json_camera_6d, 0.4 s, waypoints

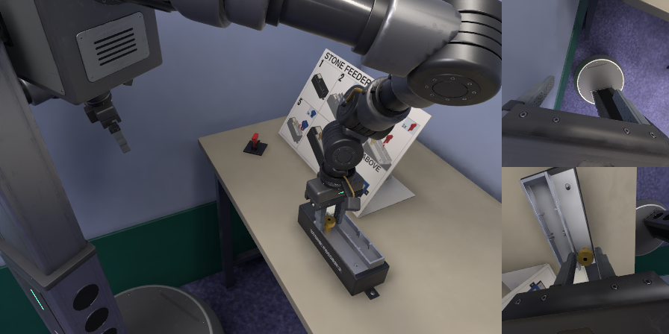R 172 119 868, 1 77 63, -92 26 -30, 36. L -356 -84 1068, 18 70 70, 48 56 -68, 110. Base. Camera 739, 0 -77 -64
{"right": {"position": [0.172, 0.119, 0.868], "rotation": [0.399, 0.579, -0.711, -0.917, 0.260, -0.303], "gripper": 0.036}, "left": {"position": [-0.356, -0.084, 1.068], "rotation": [0.862, -0.450, 0.234, 0.476, 0.559, -0.679], "gripper": 0.110}, "base": [0.000, 0.000, 0.000]}

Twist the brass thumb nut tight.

{"right": {"position": [0.172, 0.118, 0.868], "rotation": [0.930, 0.228, -0.288, -0.367, 0.597, -0.713], "gripper": 0.017}, "left": {"position": [-0.356, -0.084, 1.069], "rotation": [0.862, -0.450, 0.234, 0.476, 0.559, -0.679], "gripper": 0.110}, "base": [0.000, 0.000, 0.000]}
